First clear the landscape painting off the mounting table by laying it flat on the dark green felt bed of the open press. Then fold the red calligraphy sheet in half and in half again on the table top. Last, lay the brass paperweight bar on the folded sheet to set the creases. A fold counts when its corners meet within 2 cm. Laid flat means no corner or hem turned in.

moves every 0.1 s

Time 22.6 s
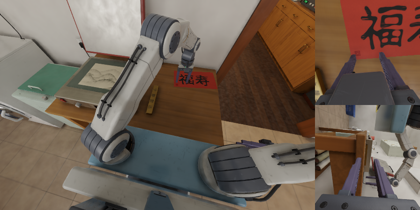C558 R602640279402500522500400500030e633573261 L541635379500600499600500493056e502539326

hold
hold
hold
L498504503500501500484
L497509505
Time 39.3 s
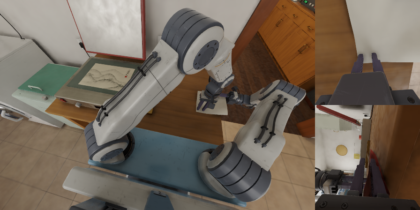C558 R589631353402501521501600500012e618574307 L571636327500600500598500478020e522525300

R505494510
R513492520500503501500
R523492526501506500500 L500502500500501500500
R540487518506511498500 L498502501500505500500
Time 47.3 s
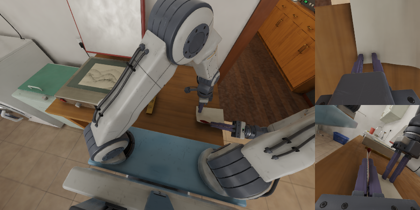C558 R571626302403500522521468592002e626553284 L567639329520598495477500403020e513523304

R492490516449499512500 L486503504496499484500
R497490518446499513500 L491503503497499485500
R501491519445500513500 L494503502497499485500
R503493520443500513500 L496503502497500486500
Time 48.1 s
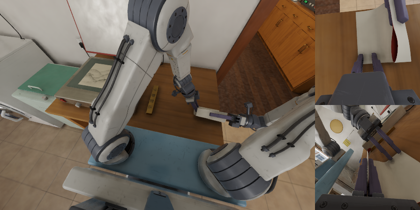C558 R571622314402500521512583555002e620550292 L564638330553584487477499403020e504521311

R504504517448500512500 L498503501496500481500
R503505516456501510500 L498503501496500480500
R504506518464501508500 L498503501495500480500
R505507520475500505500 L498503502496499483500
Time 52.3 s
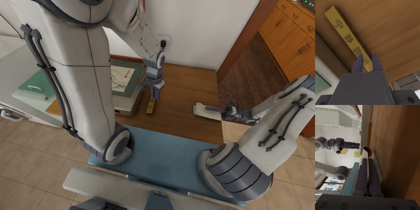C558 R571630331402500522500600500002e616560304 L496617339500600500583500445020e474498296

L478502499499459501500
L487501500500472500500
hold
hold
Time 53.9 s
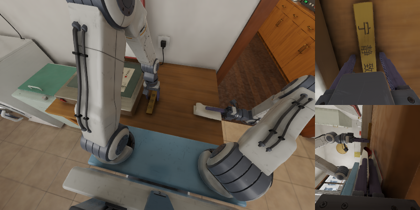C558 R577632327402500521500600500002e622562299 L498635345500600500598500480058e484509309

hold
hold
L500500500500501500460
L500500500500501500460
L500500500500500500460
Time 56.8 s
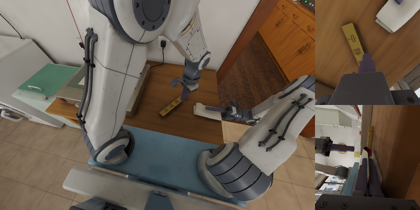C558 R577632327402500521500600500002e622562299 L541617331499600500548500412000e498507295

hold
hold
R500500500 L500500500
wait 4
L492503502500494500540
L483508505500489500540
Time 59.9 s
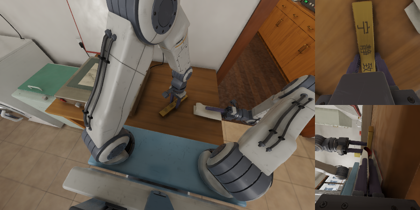C558 R571630331402500522500600500002e616560303 L526632338499600499566500425035e495509307

L515455496501509499500
L524453492500514499500
L534460489500519500500
L538472488500523500500
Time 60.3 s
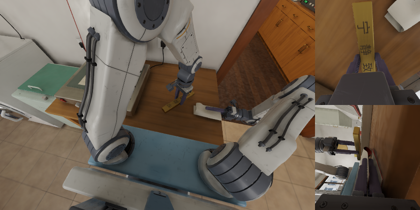C558 R571630331402500522500600500002e616560304 L532619336500600500555500417035e492505301

L535483489500525500500
L531491490500525499500
L530495491500525499500
L531497491500525499500
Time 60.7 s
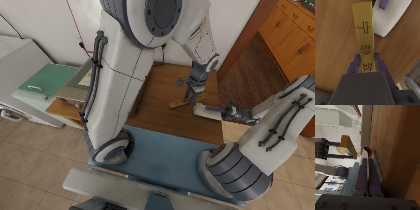C558 R571638327402500522500600500002e615568300 L543623330500600500529500404035e496514295

L532497490500525500500
L533497490500525500500
L533497490500525500500
L532497490500524499500
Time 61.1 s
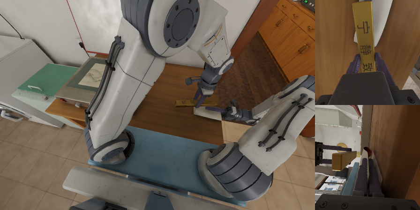C558 R571638327402500522500600500002e615568300 L553623326499600500501500400035e502518295

L529497491500522499500
L526501491500517499500
L522508491
L516515492500505500500
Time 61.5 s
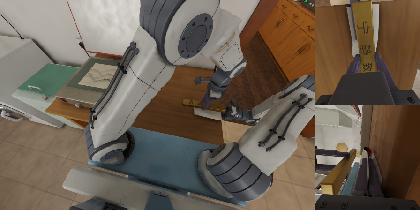C558 R571638327402500522500600500002e615568300 L562625323500600499480499402035e508521295

L510519493
L505519494
L502517495
L500513496
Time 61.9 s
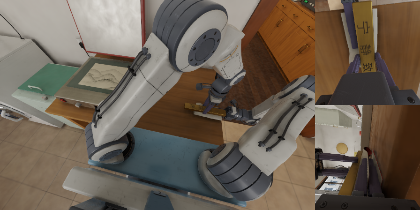C558 R571638327402500522500600500002e615568300 L565632321499600500478500402035e512525295

L500510497
L499506499
hold
L500500500
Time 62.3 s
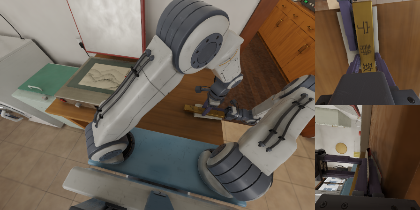C558 R571638328402501522501600500002e615567300 L565635321500600500478500402035e513526296

L500499500
hold
hold
L500493500
L500488501
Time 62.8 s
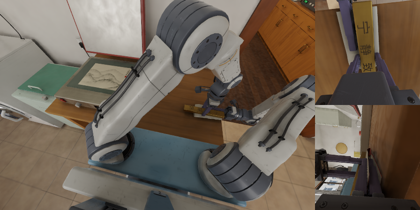C558 R571638328402501522501600500002e615567300 L565635321500600499478499402035e513526296

L500482502
L501477504
L501476504
L501478503
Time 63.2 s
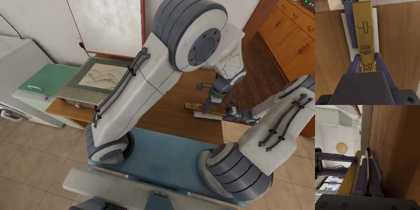C558 R571638327402500522500600500002e615568300 L565630322500600500478499402035e511524295

L500484502
hold
hold
L500496500
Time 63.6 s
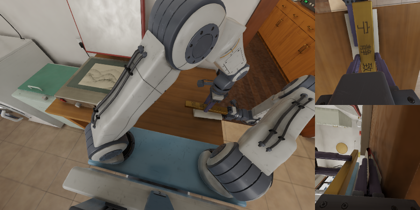C558 R571638327402500522500600500002e615568300 L565627322500600500478500402035e510523295

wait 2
L495500496
L490503492
L485508488
L484511487
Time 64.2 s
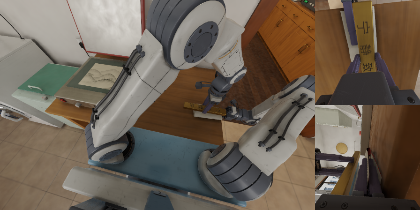C558 R571638327402500522500600500002e615568300 L563629320500600500478500402035e509522294

L486513488
L490513490
L494511493
L497508496
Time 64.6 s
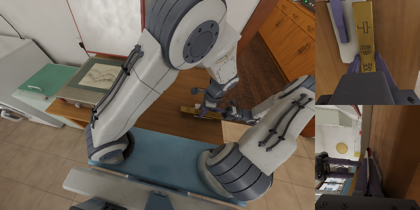C558 R571638327402500522500600500002e615568300 L559634317500600500478499402035e509522293

R499499499500499500500 L499504497500499500500
R498499498500498501500 L499500497500498500500
R497499498500497501500 L498500496500497500500
R497498498500496501500 L498499496500496500500
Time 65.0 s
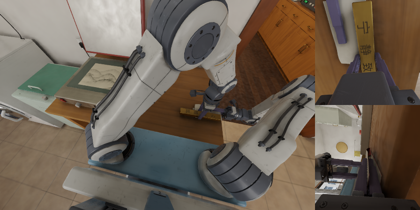C558 R570638327402500520500600500002e615568300 L559636316500600500480500402035e510522293

R497498497500496500500 L498500495500496501500
R497499497500496500500 L499500495500496501500
L499500496500497501500
hold
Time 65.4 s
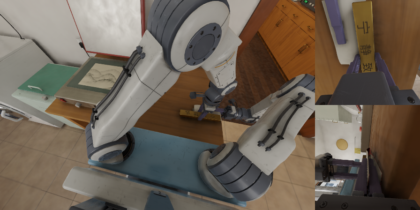C558 R570637326401500516500600500002e614568301 L558636315500600500484500401035e510522292

hold
hold
L499493500
L499487499
L499480497
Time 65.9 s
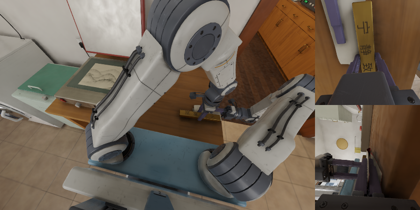C558 R569637326401500515500600500002e614568301 L558636314499600500485500401035e510521292

L499477493
L496480483500502499500
L493486474500504500500
L490496467500505500500
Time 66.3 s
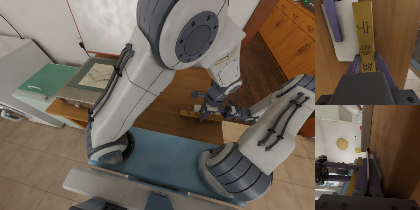C558 R569637326401500515500600500002e614568301 L557630310500600500483500401035e506518289

L489505465500505500500
L490513469500504500500
L492518476
L495518485
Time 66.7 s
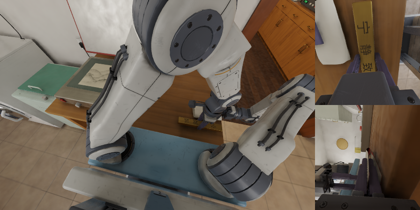C558 R570637326401500515500600500002e614568301 L554634300500600500478500402035e506517284

L497516491
L499511496
L500506498
L500502499
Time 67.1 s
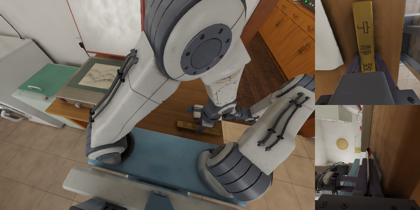C558 R569637326401500516500600500002e614568301 L553640298500600500478500402035e509519284

hold
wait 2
L500500500500500500511
hold
hold
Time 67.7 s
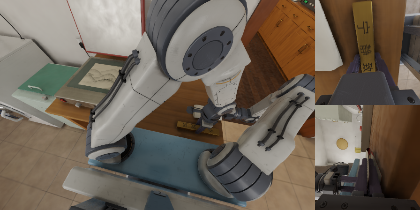C558 R576632326401500515500600500002e621562301 L560635297500600500479500402035e516514283

hold
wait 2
L499500500
L499495500
L498488500500500499500
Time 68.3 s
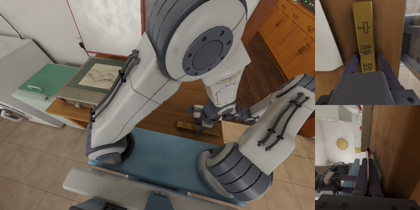C558 R573635328401500516500600500002e618566303 L557638299500600500478500402046e513517286

L494479502499500496500
L488473505498500492500
L478474512497500487500
R500499499501500500500 L470478520496500483500
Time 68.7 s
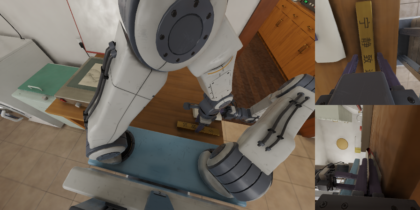C558 R570637326401500515500600500002e614568301 L550633299507600498478500402046e500513284

R499497499504500499500 L468487527496500482500
R499495498507500499500 L471493532496500482500
R499491497514500498500 L478500536497499483500
R499488495522500497500 L486506539497499483500
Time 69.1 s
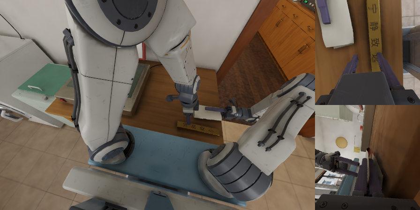C558 R569636326401500515501600507002e614566301 L541630308527596493479499402046e488509289

R499485493529500496500 L495510539497498483500
R499484492533500495500 L504513537497497482500
R499484490534500494500 L510513532498498481500
R499485490535500494500 L515512527498498480500
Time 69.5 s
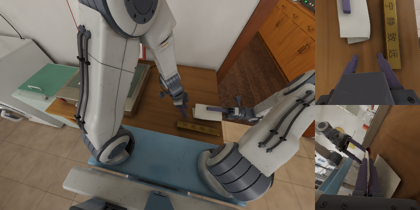C558 R569631323401500516506591540002e614561299 L540634320546588490481498402046e488513300

R499487490532500495500 L516511521498499480500
R499490492527499496500 L516509515498498481500
R499493495519499498500 L513507509498498484500
L510505505499498487500
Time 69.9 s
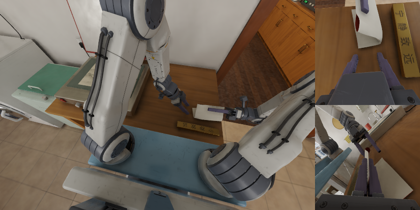C558 R569620324401500515510574567002e614550301 L546629329563576488483499402046e491511315

L506503502499499491500
L503501501
L501500500500500497500
hold
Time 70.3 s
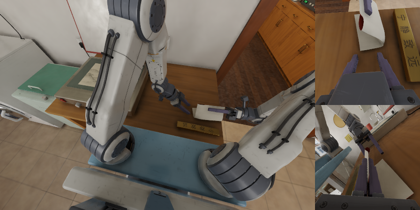C558 R569619324401499515510571570002e614550301 L547630330569571488483500401046e491514319

L500500500
hold
L500500500500500500469
L502497500
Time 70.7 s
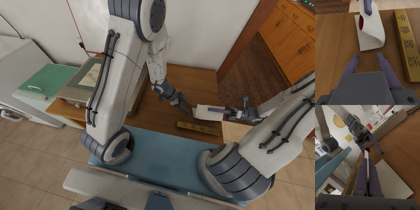C558 R569619324401499515510571570002e614550301 L547630330570571488484500401044e491514319

L504495499
L508494498500499500500
L512496497500498500500
L517498497500497500500
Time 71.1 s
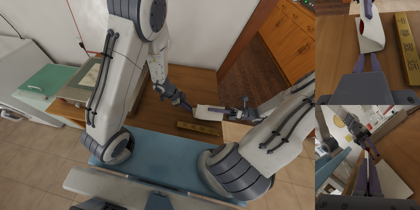C558 R569619324401499515510571570002e614550301 L550629329570571489484500401015e492514317

L519500497500497500500
L519503497500497500500
L517506497500497500500
L512509498
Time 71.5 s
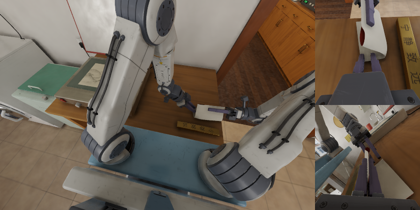C558 R569627320401500515510571570002e614558297 L555637325570571491488500401015e495522312

L508510498
L503510499
L501509500
L500506500
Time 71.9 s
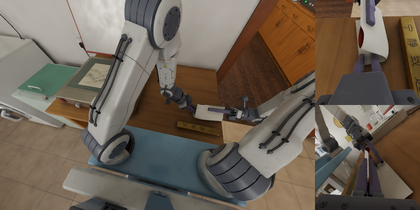C558 R569627320401500515510571570002e614558297 L557640324570571492488500401015e498525313

hold
hold
hold
R500500500500501499500 L501504501500501500500
L502504503500503499500
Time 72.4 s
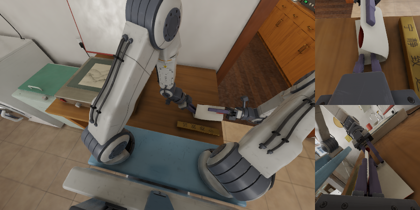C558 R575621320401500514510571570002e620552297 L563635323571570492489500401015e505519313

R501500500500502500500 L504503506499506497500
R502500501 L505503509499509495500
R502500502501502500500 L506503510499510494500
R502500502500502500500 L506503510499511494500
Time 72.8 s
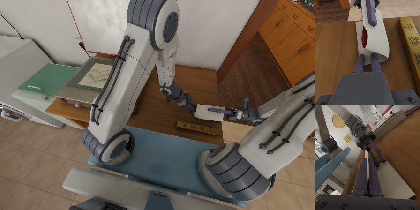C558 R575621320401500516511571569002e621552296 L565634326574566485480500402015e504522317

R501500502497502501500 L505504509499509495500
R501501503491501502500 L503504507499507497500
R501504505481501504500
R502507508471500505500 L500504503500502500500
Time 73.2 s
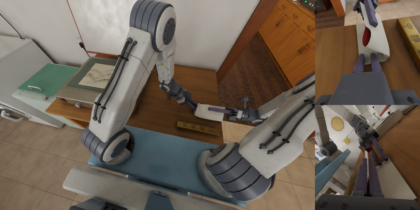C558 R576622321402500518511577563002e621552296 L566634328576561478472500404015e504526321

R502510510463500507500
R502513511459500508500
R502516511460500507500
R502517509465500506500
